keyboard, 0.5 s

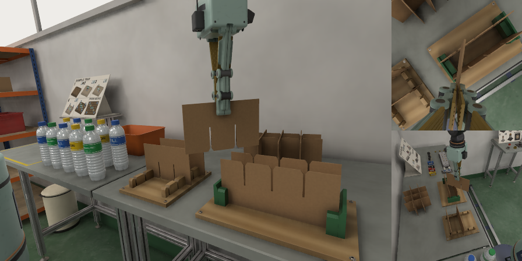R 60 55 537, -1 100 0, 24 1 -97, 2. Camera 325, -1 20 98, 100 7 0

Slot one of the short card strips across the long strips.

> d71 r1 s29 q19 x2
